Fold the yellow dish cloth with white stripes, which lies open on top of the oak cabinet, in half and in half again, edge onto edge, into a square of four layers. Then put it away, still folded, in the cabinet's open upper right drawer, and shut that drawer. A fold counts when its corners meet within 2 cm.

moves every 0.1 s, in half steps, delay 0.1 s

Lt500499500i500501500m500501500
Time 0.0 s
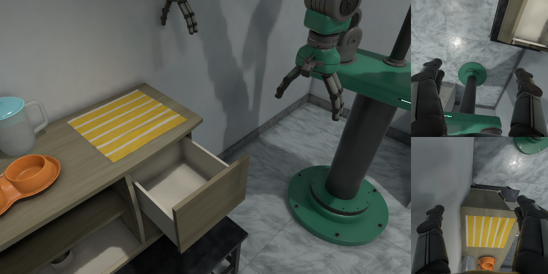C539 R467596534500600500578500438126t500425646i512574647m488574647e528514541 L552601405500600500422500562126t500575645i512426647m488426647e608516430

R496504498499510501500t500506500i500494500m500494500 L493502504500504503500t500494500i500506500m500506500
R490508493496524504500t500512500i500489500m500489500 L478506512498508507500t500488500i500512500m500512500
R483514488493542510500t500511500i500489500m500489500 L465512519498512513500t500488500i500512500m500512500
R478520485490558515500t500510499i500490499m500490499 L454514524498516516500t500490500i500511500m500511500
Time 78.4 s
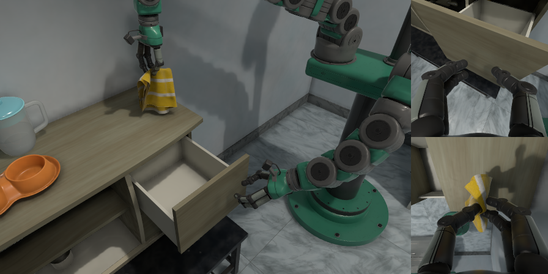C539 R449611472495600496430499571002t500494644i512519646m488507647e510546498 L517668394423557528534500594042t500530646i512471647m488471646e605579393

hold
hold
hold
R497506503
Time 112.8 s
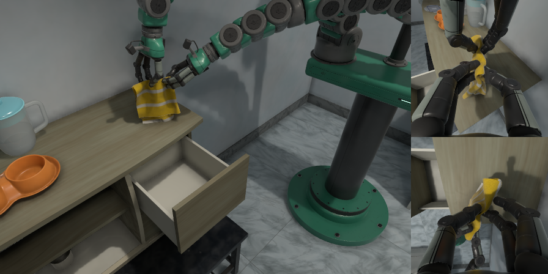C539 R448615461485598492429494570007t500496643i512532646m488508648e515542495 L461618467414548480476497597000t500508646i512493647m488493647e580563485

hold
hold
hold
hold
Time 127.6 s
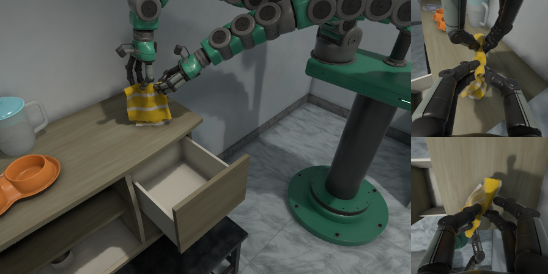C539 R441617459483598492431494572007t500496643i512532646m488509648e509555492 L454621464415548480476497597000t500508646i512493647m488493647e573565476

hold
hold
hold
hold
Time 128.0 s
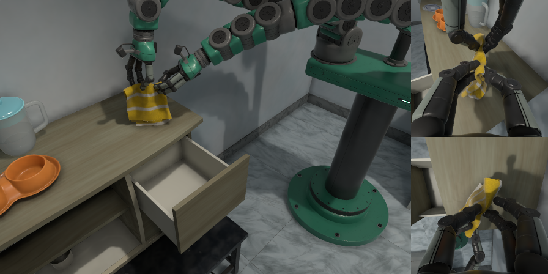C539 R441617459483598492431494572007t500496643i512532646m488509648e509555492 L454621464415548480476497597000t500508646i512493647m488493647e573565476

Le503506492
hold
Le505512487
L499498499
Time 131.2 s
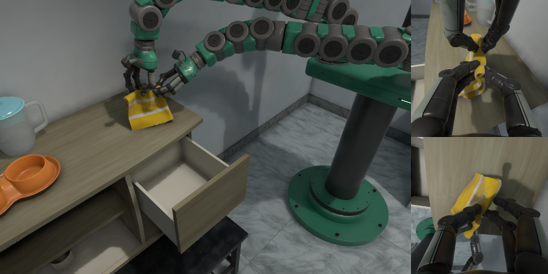C539 R440624461482598494416487553007t500496643i512532646m488509648e509554493 L452627469418547468460491591000t500508646i512494647m488493647e571591478

hold
hold
hold
hold
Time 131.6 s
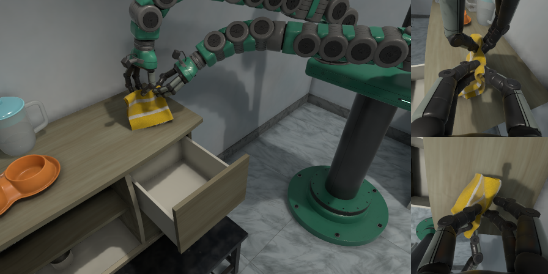C539 R440624461482598494416487553007t500496643i512532646m488509648e509554493 L452627469418547468460491591000t500508646i512494647m488493647e571591478

hold
hold
hold
hold
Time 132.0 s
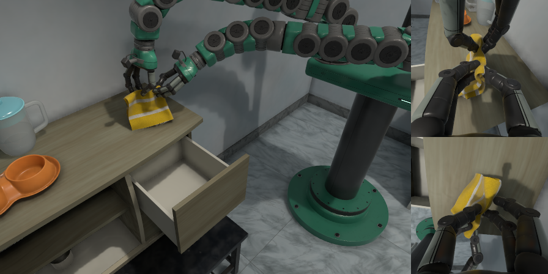C539 R440624461482598494416487553007t500496643i512532646m488509648e509554493 L452627469418547468460491591000t500508646i512494647m488493647e571591478

hold
hold
hold
hold
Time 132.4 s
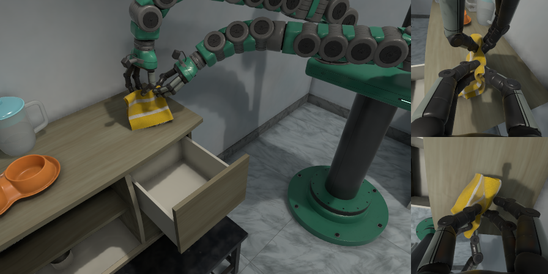C539 R440624461482598494416487553007t500496643i512532646m488509648e509554493 L452627469418547468460491591000t500508646i512494647m488493647e571591478

hold
hold
hold
hold
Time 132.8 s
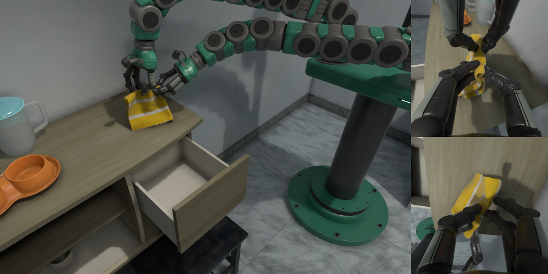C539 R440624461482598494416487553007t500496643i512532646m488509648e509554493 L452627469418547468460491591000t500508646i512494647m488493647e571591478

hold
hold
hold
hold
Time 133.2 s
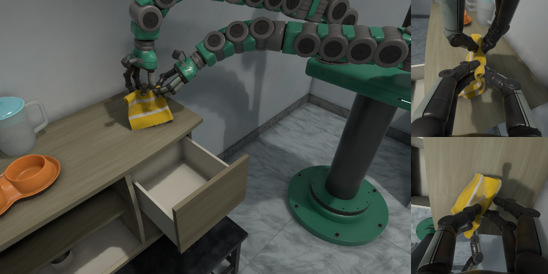C539 R440624461482598494416487553007t500496643i512532646m488509648e509554493 L452627469418547468460491591000t500508646i512494647m488493647e571591478

hold
hold
hold
hold
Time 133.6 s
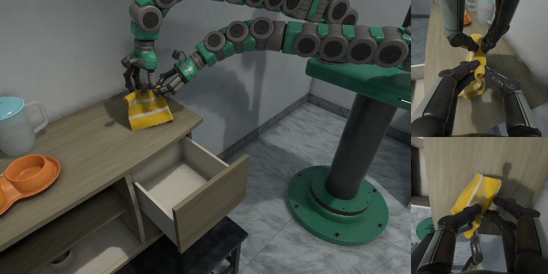C539 R440624461482598494416487553007t500496643i512532646m488509648e509554493 L452627469418547468459491591000t500508646i512494647m488493647e571591478

hold
hold
hold
hold
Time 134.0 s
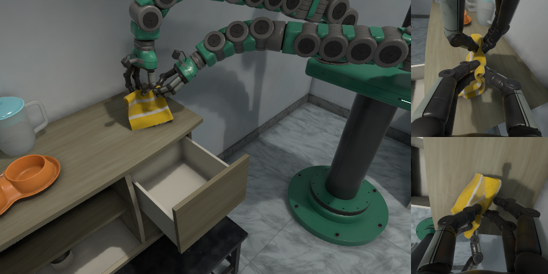C539 R440624461482598494416487553007t500496643i512532646m488509648e509554493 L452627469418547468460491591000t500508646i512494647m488493647e571591478

hold
hold
hold
hold
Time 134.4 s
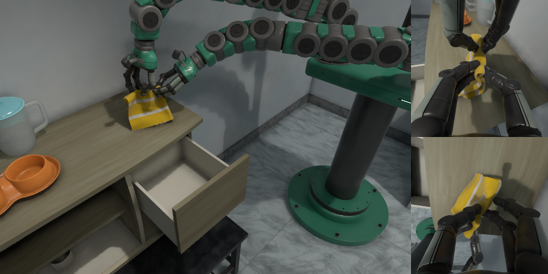C539 R440624461482598494416487553007t500496643i512532646m488509648e509554493 L452627469418547468460491591000t500508646i512494647m488493647e571591478

hold
hold
hold
hold
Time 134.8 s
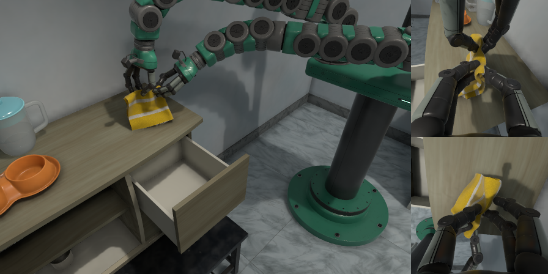C539 R440624461482598494416487553007t500496643i512532646m488509648e509554493 L452627469418547468460491591000t500508646i512494647m488493647e571591478

hold
hold
hold
hold
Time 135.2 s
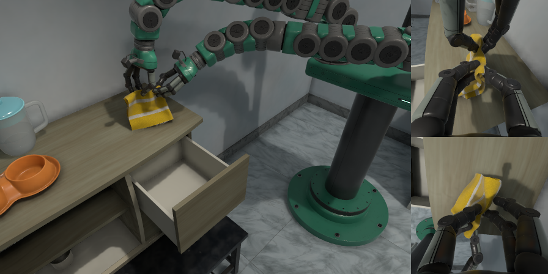C539 R440624461482598494416487553007t500496643i512532646m488509648e509554493 L452627469418547468460491591000t500508646i512494647m488493647e571591478

hold
hold
hold
hold
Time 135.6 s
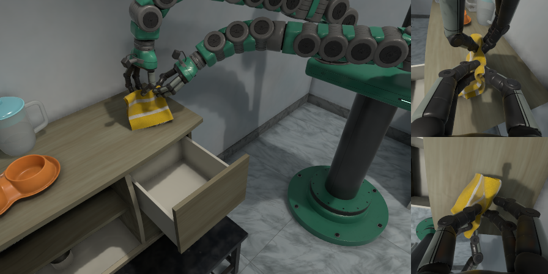C539 R440624461482598494416487553007t500496643i512532646m488509648e509554493 L452627469418547468459491591000t500508646i512494647m488493647e571591478

hold
hold
hold
hold
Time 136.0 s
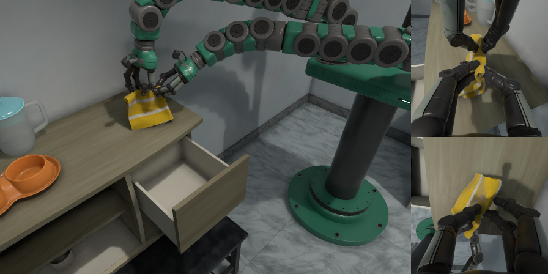C539 R440624461482598494416487553007t500496643i512532646m488509648e509554493 L452627469418547468460491591000t500508646i512494647m488493647e571591478

hold
hold
hold
hold
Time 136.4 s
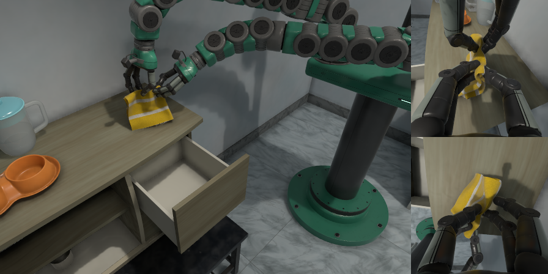C539 R440624461482598494416487553007t500496643i512532646m488509648e509554493 L452627469418547468459491591000t500508646i512494647m488493647e571591478

hold
hold
hold
hold
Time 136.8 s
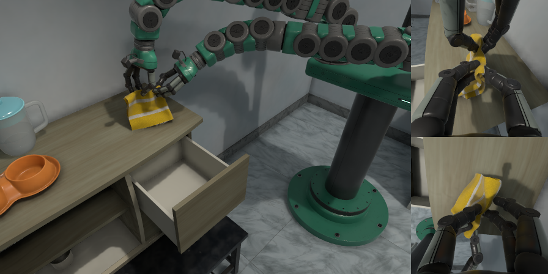C539 R440624461482598494416487553007t500496643i512532646m488509648e509554493 L452627469418547468460491591000t500508646i512494647m488493647e571591478

hold
hold
hold
hold
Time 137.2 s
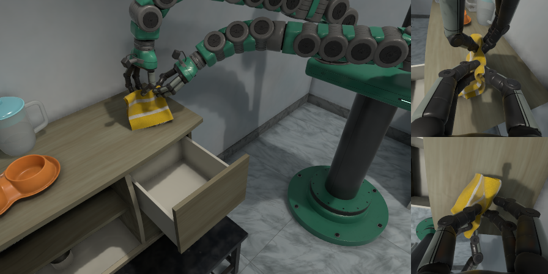C539 R440624461482598494416487553007t500496643i512532646m488509648e509554493 L452627469418547468460491591000t500508646i512494647m488493647e571591478

hold
hold
hold
hold
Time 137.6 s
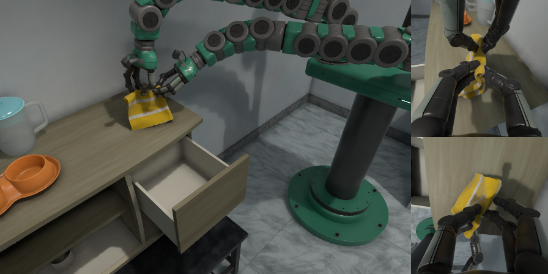C539 R440624461482598494416487553007t500496643i512532646m488509648e509554493 L452627469418547468459491591000t500508646i512494647m488493647e571591478

hold
hold
hold
hold
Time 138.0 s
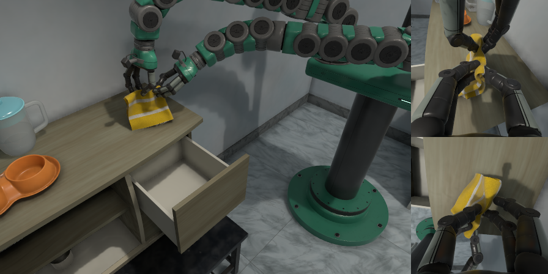C539 R440624461482598494416487553007t500496643i512532646m488509648e509554493 L452627469418547468459491591000t500508646i512494647m488493647e571591478

hold
R500502503500502500500 L500502503
R500514514500510500500 L500512511503508500500
R496530528500518500500 L501526521504514502500
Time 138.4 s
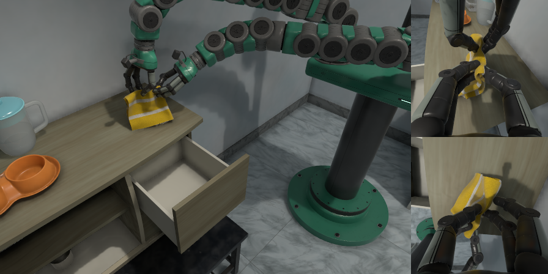C539 R440624462482598495417487555007t500496643i512532646m488509648e509554493 L451627469417547469460491591000t500508646i512494647m488493647e571591478

R490542537500520500500 L495538524506516503500
R485548539503518500500 L486546529507516502500
R483548538504514499500 L485548531507512502500
R485548536504508499500 L486546529506508503500
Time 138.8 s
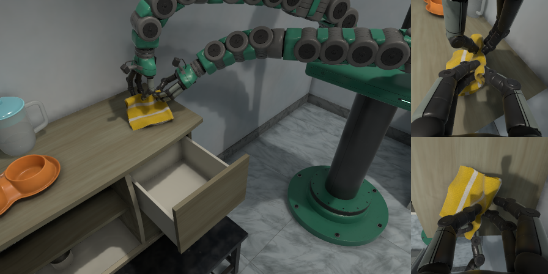C539 R437633469481598498425487565007t500496643i512532646m488509648e508555496 L450636475414547480470486595000t500508646i512494647m488493647e571594475

R488540531504506499500 L489538527504506502500
R491528522504504502500 L491530520504504502500
R495514510 L494516508e496508504
hold
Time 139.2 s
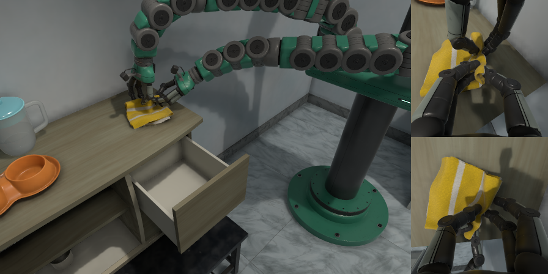C539 R435641475482598502428485568007t500496643i512532646m488509648e505561497 L447643480413547485474483595000t500508646i512494647m488493647e569601477

R499500499
hold
hold
hold
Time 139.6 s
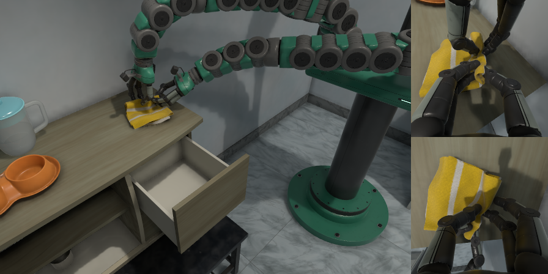C539 R435641475481598502428485568007t500496643i512532646m488509648e505561497 L447643480413546485474483595000t500508646i512494647m488493647e569601477

hold
hold
hold
hold
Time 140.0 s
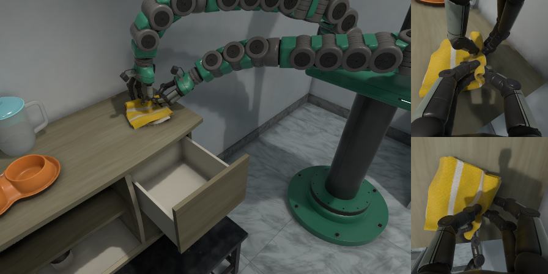C539 R435641475481598502428485568007t500496643i512532646m488509648e505561497 L447643480413546485474483595000t500508646i512494647m488493647e569601477

hold
hold
hold
hold
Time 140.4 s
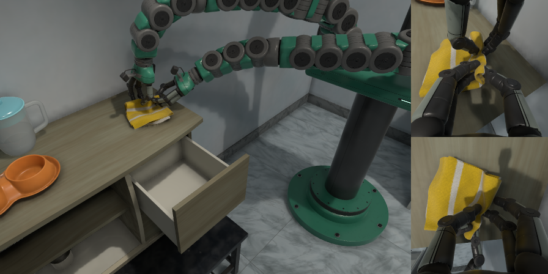C539 R435641475481598502428485568007t500496643i512532646m488509648e505561497 L447643480413546485474483595000t500508646i512494647m488493647e569601477

hold
hold
hold
hold
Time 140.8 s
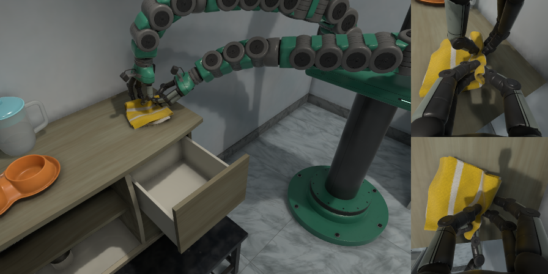C539 R435641475481598502428485568007t500496643i512532646m488509648e505561497 L447643480413546485474483595000t500508646i512494647m488493647e569601477

hold
hold
hold
hold
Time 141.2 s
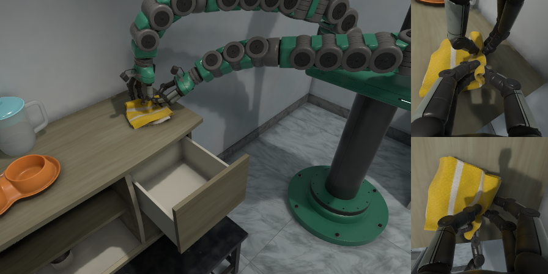C539 R435641475481598502428485568007t500496643i512532646m488509648e505561497 L447643480413546485474483595000t500508646i512494647m488493647e569601477

hold
hold
hold
hold
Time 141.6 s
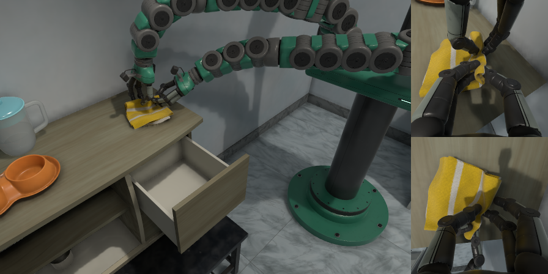C539 R435641475481598502428485568007t500496643i512532646m488509648e505561497 L447643480413546485474483595000t500508646i512494647m488493647e569601477

hold
hold
hold
hold
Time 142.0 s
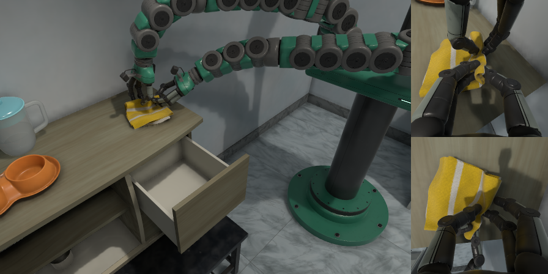C539 R435641475481598502428485568007t500496643i512532646m488509648e505561497 L447643480413546485474483595000t500508646i512494647m488493647e569601477

hold
hold
hold
hold
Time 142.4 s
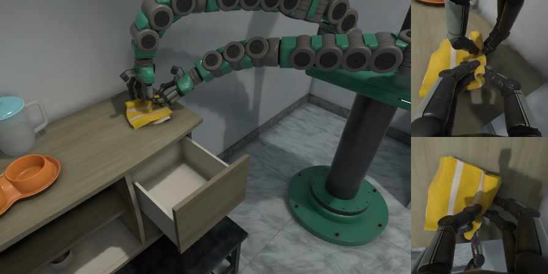C539 R435641475481598502428485568007t500496643i512532646m488509648e505561497 L447643480413546485474483595000t500508646i512494647m488493647e569601477

hold
hold
hold
hold
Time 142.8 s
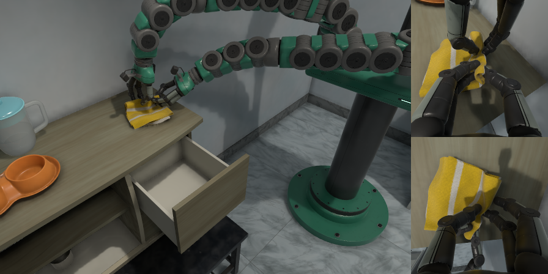C539 R435641475481598502428485568007t500496643i512532646m488509648e505561497 L447643480413546485474483595000t500508646i512494647m488493647e569601477

hold
hold
hold
hold
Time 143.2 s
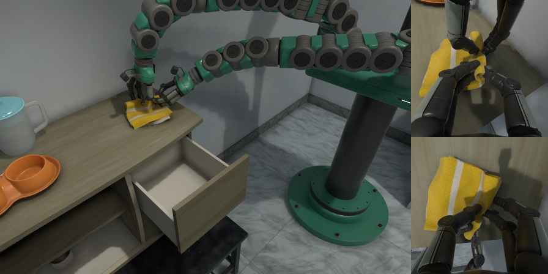C539 R435641475481598502428485568007t500496643i512532646m488509648e505561497 L447643480413546485474483595000t500508646i512494647m488493647e569601477

hold
hold
hold
hold
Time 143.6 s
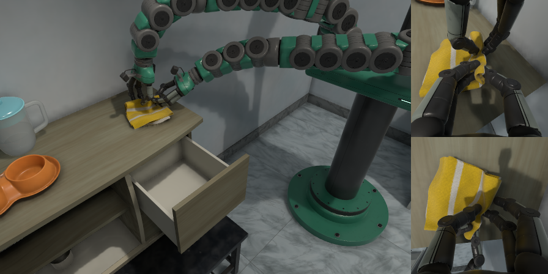C539 R435641475481598502428485568007t500496643i512532646m488509648e505561497 L447643480413546485474483595000t500508646i512494647m488493647e569601477

hold
hold
hold
hold
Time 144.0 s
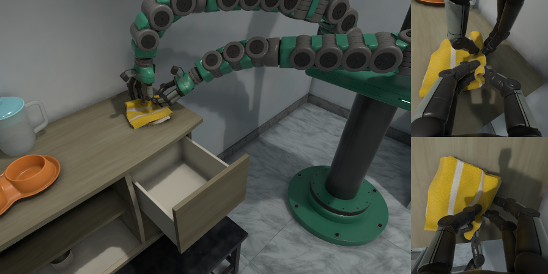C539 R435641475481598502428485568007t500496643i512532646m488509648e505561497 L447643480413546485474483595000t500508646i512494647m488493647e569601477

R497506508499506499500 L497506506500504500500
R494512517499512499500 L495510510500508500500
R492516518499514499500 L495510510500510500500
R495512513499512499500 L497508503501508499500
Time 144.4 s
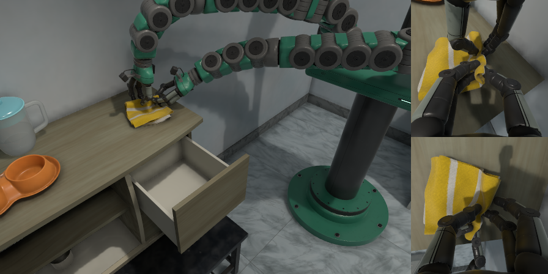C539 R434643478482598502432486572007t500496643i512532646m488509648e504562498 L447644482412546488478483596000t500508646i512494647m488493647e569600478

R497508508 L498502504501506499500
L500496503
hold
L500500497
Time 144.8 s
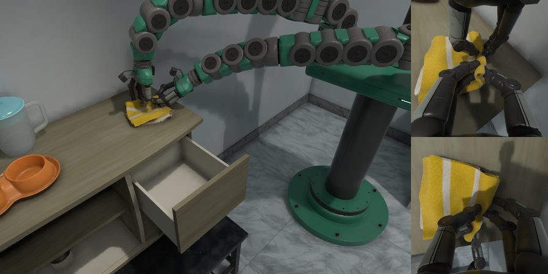C539 R434645479483599502435487575007t500496643i512532646m488509648e504564499 L446645483412547491481483597000t500508646i512494647m488493647e568598477

hold
Rt500481502i500487500m500512498 Lt500484492i500512494m500512494
Rt500473502i500491500m500518497 Lt500496496i500502497m500502497
Rt500471502m500521498 Lt500509499i500490499m500490499
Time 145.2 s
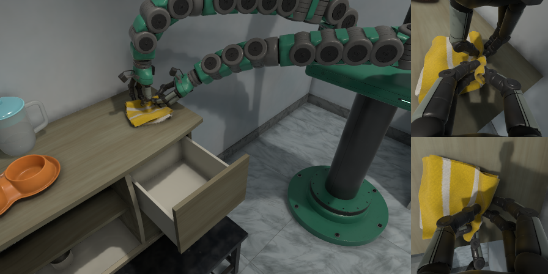C539 R434645479483599502435487575013t500490644i512527647m488511646e504564499 L446645482412547491481483597000t500508646i512493647m488493647e568598477

Rt500489501i500498500m500510500 Lt500514500i500486500m500487500
Rt500501500m500501501 Lt500515500i500485500m500486500
Rt500506500 Lt500509500i500491500m500492500
Lt500503500i500497500m500497500
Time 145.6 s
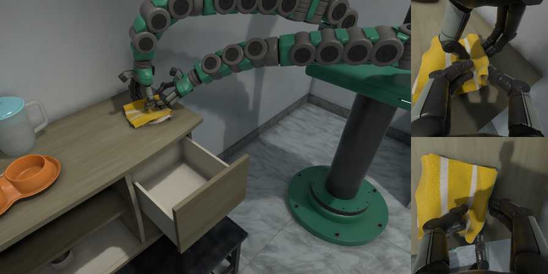C539 R434645479483599502435487575035t500472646i512523647m488525646e504564499 L446645482412547491481483597024t500521645i512480646m488480646e568598477

hold
hold
Rt500501500 Lt500496499i500502500m500503500
Lt500494498i500504499m500505499
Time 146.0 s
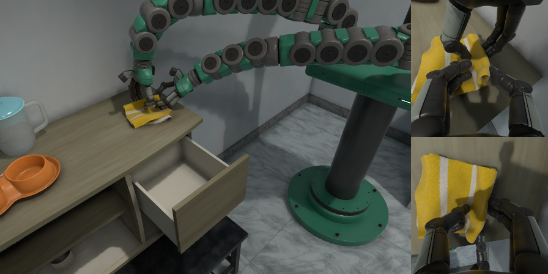C539 R434645479483599502435487575031t500475645i512523647m488523646e504564499 L446645482412547491481483597026t500522646i512479646m488479646e568598477

Lm500504499
Lt500498500
R500498500t500498500i500502500m500502500 Li500501500
R500486500t500494500i500506500m500506500 L510486502t500503501i500497501m500497501
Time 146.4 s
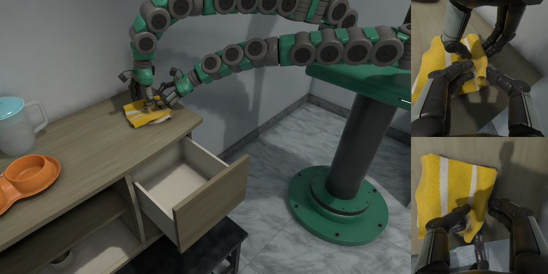C539 R434645479483599502435487575030t500476645i512523647m488523646e504564499 L446645482412547491481483597018t500517644i512482645m488483646e568598477

R500472500499502501500 L521470502t500510501i500491501m500491501
R502458493499504501500 L538452500t500515501i500486501m500485501
R502452487499504501500 L554442496t500514500i500487500m500487500e546422484
R503458477496508501500 L563448482t500509500i500492500m500491500
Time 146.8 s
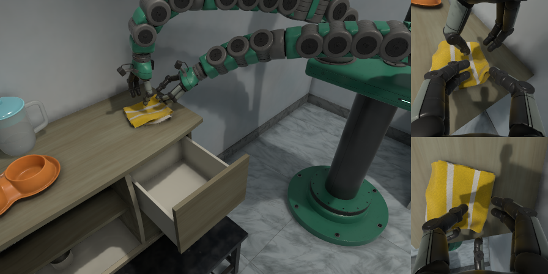C539 R434638478482598502436487576041t500470645i512529647m488529646e504561499 L452637483412546491481483597038t500528645i512473647m488473647e572591475

R502468470491514503500 L569468468t500504500
R504476463489518505500 L566480454497504497500
R504482461488522508500 L560496441493510496500
R506488453488524508500 L550500431490516495500
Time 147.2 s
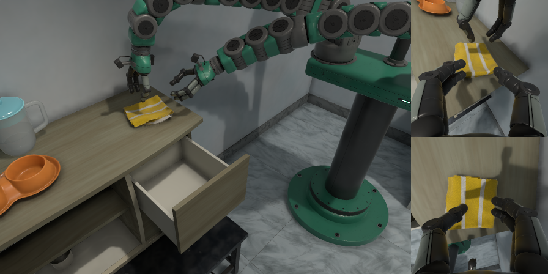C539 R434631471479598498446490583042t500470645i512529647m488529646e506557497 L467630475412546492483484597050t500534645i512468646m488467647e585576471

R507492452489522505500 L540506423487522493500
R506490453487522507500 L535510423485526492500
R506490456487522507500 L533510425485528492500
R504492463490518504500 L527508436487524493500
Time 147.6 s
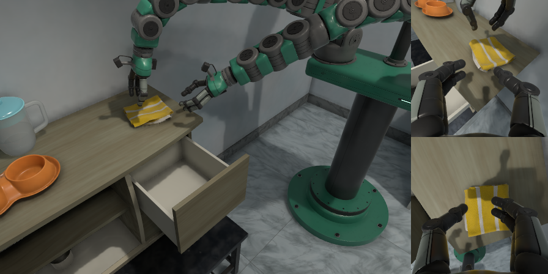C539 R435629461474596493461496592042t500470645i512529647m488529646e510554492 L475632459413549501498495600050t500534645i512467646m488467647e591568463

R502494476493512504500 L520506460492518494500
R502496484496506504500 L511506476
R502498493499502501500 L503502492499504499500
hold
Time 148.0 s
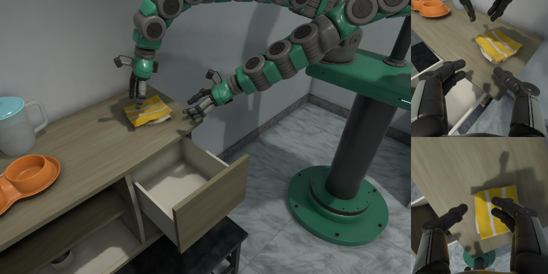C539 R436627456471595491468500595042t500470645i512529647m488529646e513553489 L479633451414551507509501600050t500534645i512467646m488467647e591564455

hold
hold
hold
hold
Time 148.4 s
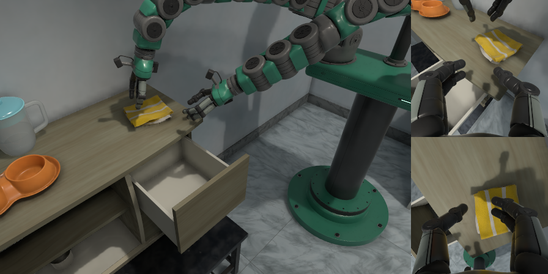C539 R436628456471595491468500595042t500470645i512529647m488529646e513553489 L479633451415551507509501600050t500534645i512467646m488467647e591563455

Le496494504
hold
Le491488505
R500500500
